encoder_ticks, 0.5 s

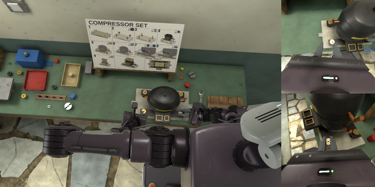R joints 52 29 -122 95 7 -15 -127, 321 74 57, 20 71 -68, 96 -27 1, 12. L joints 21 89 -98 127 24 -29 -113, 291 306 130, 56 -10 -82, -17 -98 1, 32. Torso joints 941. Base. Camera -15 275 1339, 32 2 -95, 5 -100 0
2640,2373,665,3128,2132,1883,601,12,2290,3066,933,3493,2325,1719,766,32,941,0,0,2048

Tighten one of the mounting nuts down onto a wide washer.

2524,2359,701,3147,2306,1680,609,10,2290,3065,934,3493,2324,1718,767,32,941,0,0,2048
